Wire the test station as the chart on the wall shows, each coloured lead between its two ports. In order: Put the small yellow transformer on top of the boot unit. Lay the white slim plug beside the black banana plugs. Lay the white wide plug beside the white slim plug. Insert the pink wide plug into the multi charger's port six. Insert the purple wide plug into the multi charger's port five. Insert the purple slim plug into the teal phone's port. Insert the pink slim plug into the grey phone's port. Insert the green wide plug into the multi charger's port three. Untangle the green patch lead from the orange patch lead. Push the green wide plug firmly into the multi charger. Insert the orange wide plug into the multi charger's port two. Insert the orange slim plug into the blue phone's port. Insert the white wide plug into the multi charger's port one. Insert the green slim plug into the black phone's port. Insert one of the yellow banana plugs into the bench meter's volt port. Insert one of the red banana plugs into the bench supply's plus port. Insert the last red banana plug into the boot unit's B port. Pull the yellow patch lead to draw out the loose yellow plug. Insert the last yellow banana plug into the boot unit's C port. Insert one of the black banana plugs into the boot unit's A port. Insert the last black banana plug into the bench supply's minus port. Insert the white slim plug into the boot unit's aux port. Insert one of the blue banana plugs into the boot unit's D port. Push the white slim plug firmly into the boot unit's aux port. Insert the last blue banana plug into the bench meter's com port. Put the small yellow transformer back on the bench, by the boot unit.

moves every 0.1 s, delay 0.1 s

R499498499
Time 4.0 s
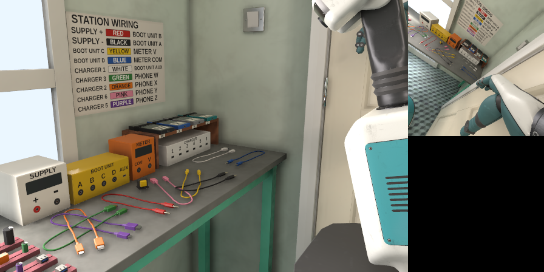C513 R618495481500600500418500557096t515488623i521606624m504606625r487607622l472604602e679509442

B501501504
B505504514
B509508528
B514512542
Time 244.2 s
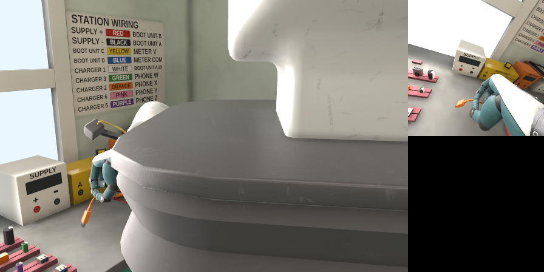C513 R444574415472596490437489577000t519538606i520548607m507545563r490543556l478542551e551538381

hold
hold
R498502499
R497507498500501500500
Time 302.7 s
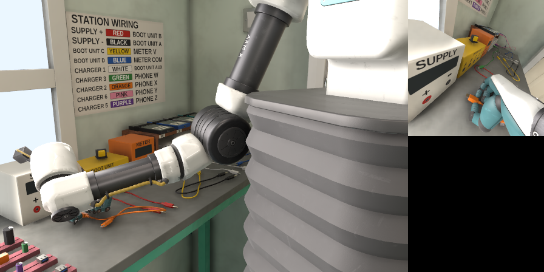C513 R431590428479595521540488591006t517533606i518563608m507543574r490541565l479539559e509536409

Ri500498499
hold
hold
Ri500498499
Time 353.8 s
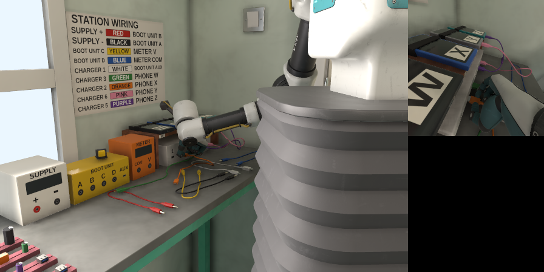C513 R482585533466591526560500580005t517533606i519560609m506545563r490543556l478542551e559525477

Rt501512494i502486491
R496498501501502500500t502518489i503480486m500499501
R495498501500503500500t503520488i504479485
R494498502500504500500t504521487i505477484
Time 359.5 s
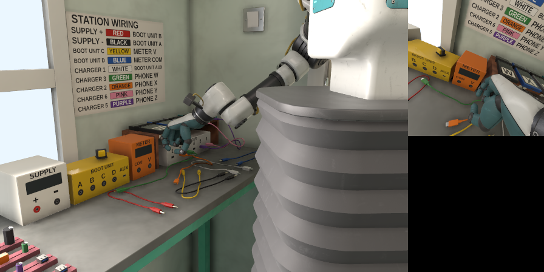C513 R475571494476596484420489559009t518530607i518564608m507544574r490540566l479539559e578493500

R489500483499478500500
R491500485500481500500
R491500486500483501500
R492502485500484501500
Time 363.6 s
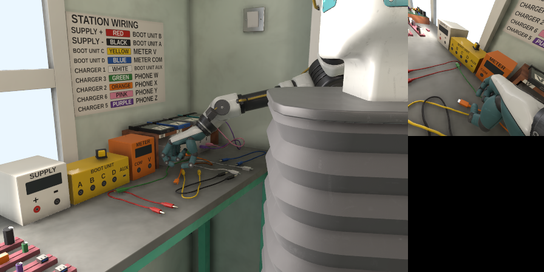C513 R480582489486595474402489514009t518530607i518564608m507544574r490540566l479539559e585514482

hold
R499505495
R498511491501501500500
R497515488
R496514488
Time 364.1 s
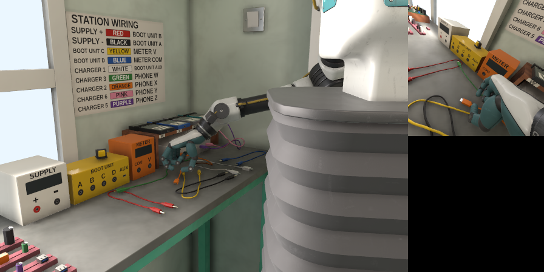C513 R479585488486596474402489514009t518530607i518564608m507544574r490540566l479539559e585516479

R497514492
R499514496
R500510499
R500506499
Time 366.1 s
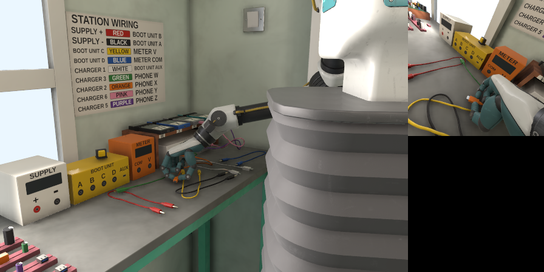C513 R479589485486596475402489514002t518534606i518557608m507544568r490540561l479539555e583522474

R500485499m500500497r500501498l500501498
R500490499m500501498
R500497499r500502499l500501499
hold
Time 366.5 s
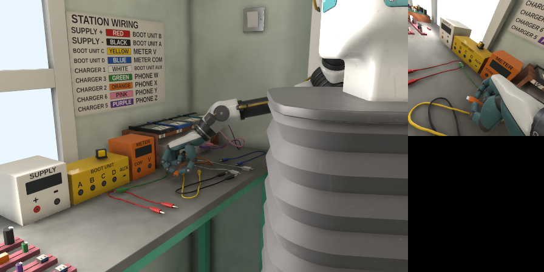C513 R479584485486596475402489514002t518534606i518557608m507545565r490541558l479540552e585519477

hold
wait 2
R500496499500503499500t500504498
R499493499500506499500
R499489499500511500500m500500499r499501499
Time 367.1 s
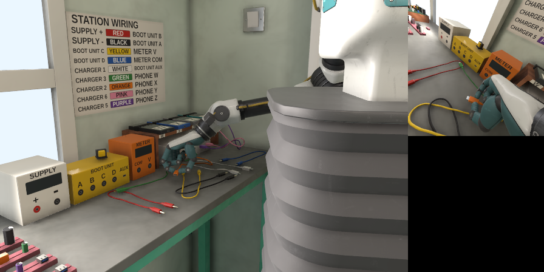C513 R479584485486596475402490517003t518534606i518557609m507545565r490542558l478541552e585519477

R499485499500515500500
R499481499500520500500
R499479499500523500500t500505498i501495497
R500478500500526500500t500506497i501494496r500500499l500501499
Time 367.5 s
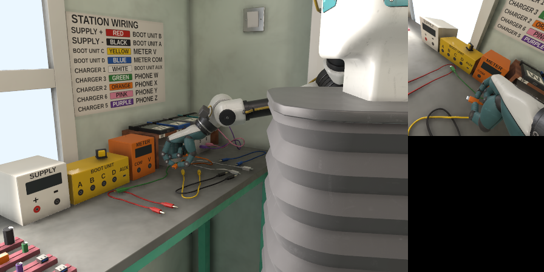C513 R478578485481596478408490537003t518534606i518557609m507545564r490543557l478541552e588520475

R501477501500529500500t500507497i501493496m500500499
R501477503500532500500t501508496i502492495
R501477505500534501500t501509496i502491495
R503479508500534501500t501510495i502490494
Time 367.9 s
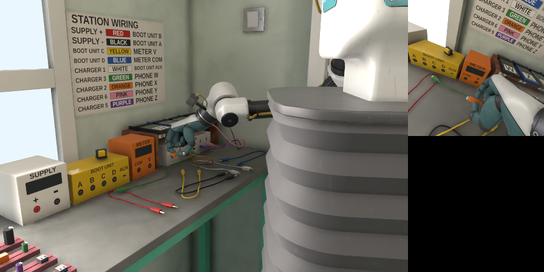C513 R479570487474596487429490570002t518534606i519557608m507545563r490543556l478542551e590524468

R506480513500534500500
R510482519500534500500
R513482524500534500500
R517484531500534501500
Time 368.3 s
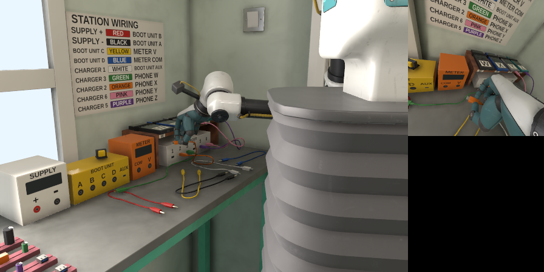C513 R482562493469595500467490594002t518534606i519557608m507545563r490543556l478542551e585530461

R520486538500532501500
R524491544501529500500
R526496548500525498500
R528500549500519497500
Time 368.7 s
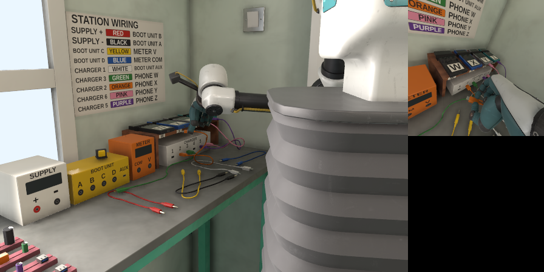C513 R489558509470595512508490599002t518534606i519557608m507545563r490543556l478542551e582527468

R527503549500513498500
R523505544500506498500
R518506539t502509496i502491495r500501499
R512505529500498499500t502510495i502490494
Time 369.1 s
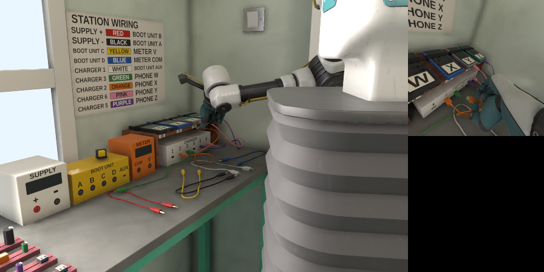C513 R499560528475595516522490597002t518534606i519557608m507545563r490543556l478542551e585511484

R507504520500497499500t501508496i501491495
R503502509t501509496
R500500503t500506497i501493496
Rt500504498i501495497
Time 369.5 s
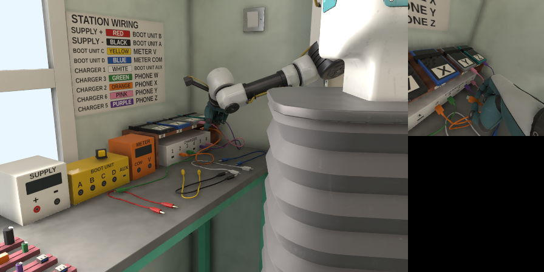C513 R502562535475596515520490598002t518534607i518557608m507545563r490543556l478542551e587500491

hold
Rr500500501
R498498500500501500500
R495498502500503500500
R490498504499507501500
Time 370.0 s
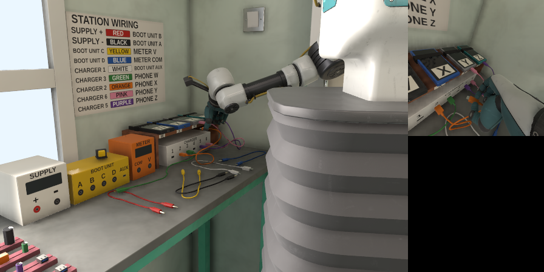C513 R501562536475596515520490597002t518534606i518557608m507545563r490543556l478542551e587501491

R486499505498512501500
R483499506497517501500
R482498506496519501500
R482498506497518502500
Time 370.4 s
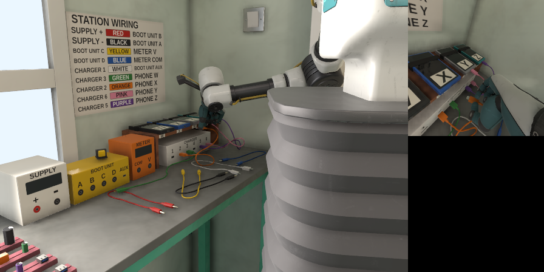C513 R497562538476596516534493594002t518534606i518557608m507545563r490543557l478542551e578513485

R482498507498516502500m500500501
R485499507499511501500
R488498506
R493498503
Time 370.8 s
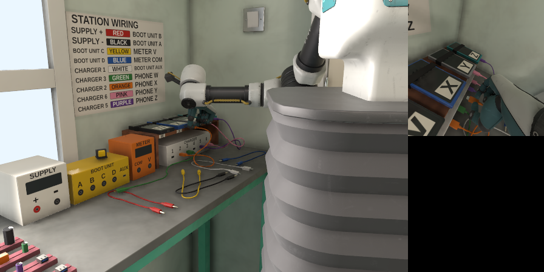C513 R490562541478596517553497585002t518534606i518557608m507545564r490543557l478542551e562520478

R497498501500500500500
hold
hold
hold
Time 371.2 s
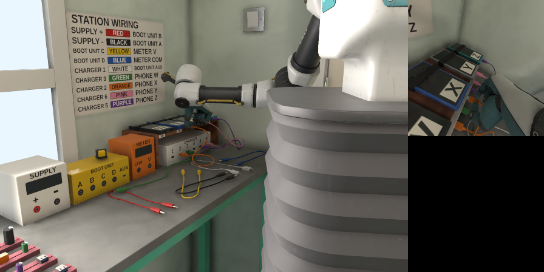C513 R488562542478596517554497584002t518534606i518557608m507545564r490543557l478542551e558521477

R499498500500501501500
R498498501500502502500
R497498502499502502500
R496499502
R496498501500502501500
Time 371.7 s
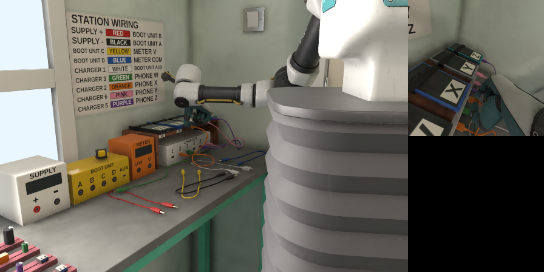C513 R487562542477596517556499583002t518534606i518557608m507545564r490543557l478542551e558521477

R497498500
R498498500501502500500t501505498
Rt501506497i501494496m500500499
Rt501507497i501493496r500500499
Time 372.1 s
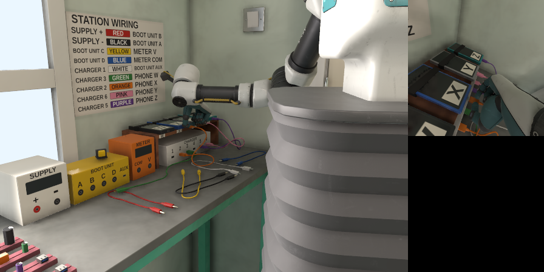C513 R487562543477596517557499582002t517534606i518557608m507545564r490543557l478542551e556521477

Ri502492496
Rt502509496i502491495
hold
R498498500500501500500t503515492i503485491m500500501r500500501
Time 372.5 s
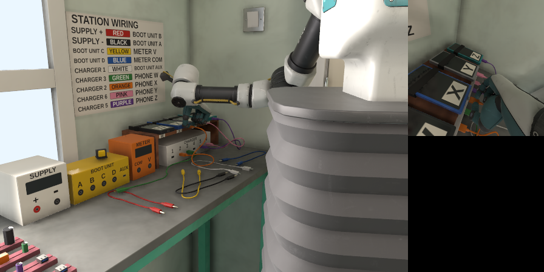C513 R487562543477596518558499582002t517534606i519557608m507545563r490543556l478542551e555521477

R496498501500503500500t503522486i504480485
R494499502500504500500t504522486i505479485
R493499503500504500500t504523485i505478484m500500499r500500499
R491498504500503500500
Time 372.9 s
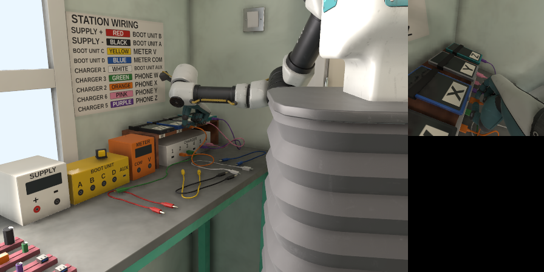C513 R486562543478596518560499580002t516534606i518557608m507545564r490543557l478542551e553521476

R490498505500503500500
R491499504
R493499503
hold
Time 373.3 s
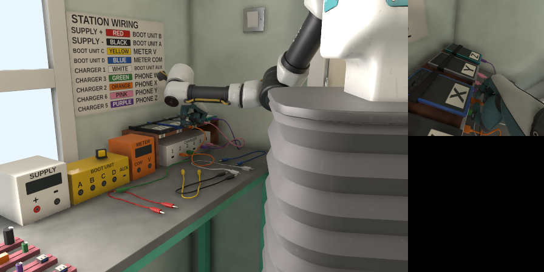C513 R485562544479596519564499577001t513535606i518557609m507545563r490543556l478542551e548521475

hold
Rt509522486
hold
hold
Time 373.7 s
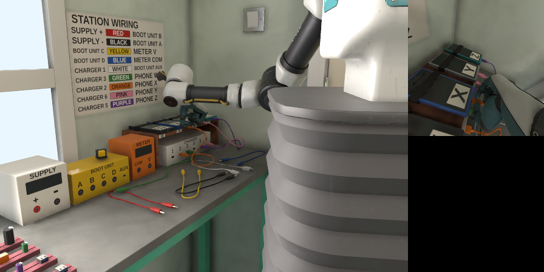C513 R484562545479596519564499577001t513535606i519557609m507545563r490543556l478542551e548521474

R498498500t506516491i503483489
R500498499t502505498i501495497
R501498498500501500500t500499500i500501500
R501497498t499496500i499504500
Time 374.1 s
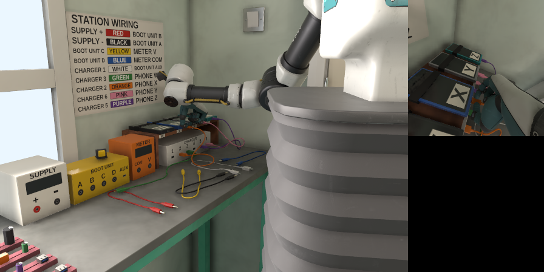C513 R484562544478596519564499577001t514535606i519557609m507545563r490543556l478542551e548521475

R501492498500500500500t500494500i499507500m500500501r500500501
R503486496t501498500i499503499m500499503r500499502l500499501
R511479490501497499500t502494500i499507499m500499506
R519477484501493497500t502496500m500499507r500497504l501498505
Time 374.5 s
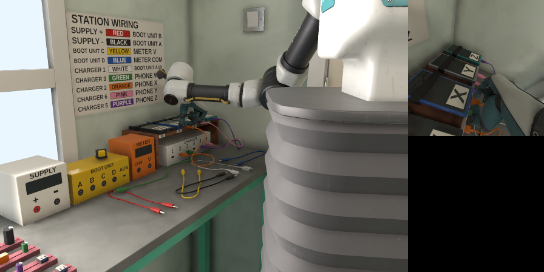C513 R485560544478596519564499577009t514530606i518563609m507544564r490543557l478542551e550520476

R526480477499486491500t502497500m500500506r500498507l501499503
R527485474495479485500m500500505l501498504
R524492476493475481500l500499504
R520497479491473480500t501500500r500500502
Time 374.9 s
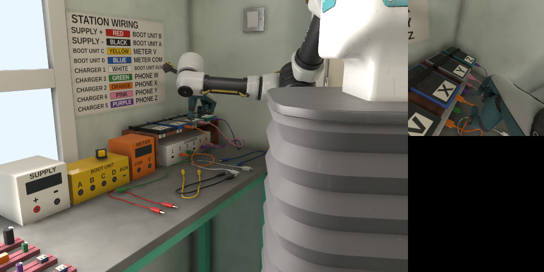C513 R494553537485598515550494586015t516526606i517568608m507544572r490540564l479539555e564517482

R517501481490474480500m499500501l500500502
R515502481490475480500r500500501l500500501
R514502481489475480500m500500501
R514501481488475480500
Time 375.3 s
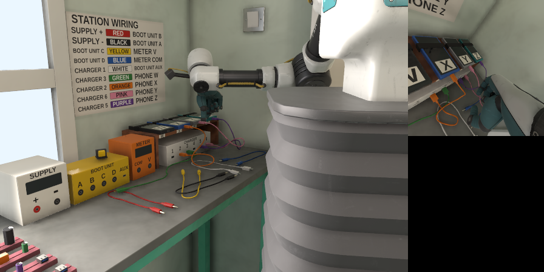C513 R502553529509600503516496599015t517526606i517568608m506543574r490540566l478539559e574510487

R514500482487475481500
R513501483487476482500
R513501483486476482500
R512502483486476482500
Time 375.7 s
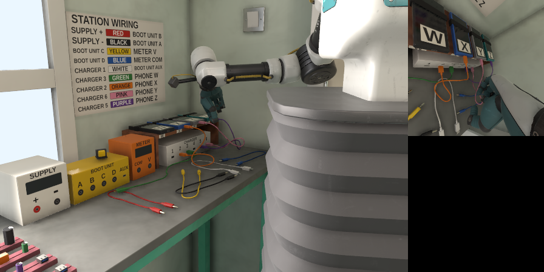C513 R509554522535593495483511598015t517526606i517568608m506543574r490540566l478539559e577503492

R512501484485476483500
R511501484484476484500
R511500484483476484500
R510500484482476485500
